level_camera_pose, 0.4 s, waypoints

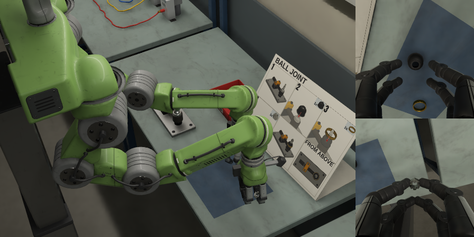R 120 1100 876, 0 100 0, 19 0 -98, 11, tips 19 -13 146, 18 14 146, -18 5 145, -18 -5 145. L 112 1193 1114, 0 100 0, -62 0 -79, 45, tips 18 31 147, 18 -30 147, -18 -30 147, -18 30 147. Base. Camera 1260, -5 67 74, 100 8 0
R530775469500600500519500402011t500500500i500500500m500500500r500500500 L528798529500600500438500421045t500500500i500500500m500500500r500500500 B500500500

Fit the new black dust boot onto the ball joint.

R530775469500600500519500402000t500515493i499476488m500478488r500522488 L528801528500600500437500422045t500499500m500501500
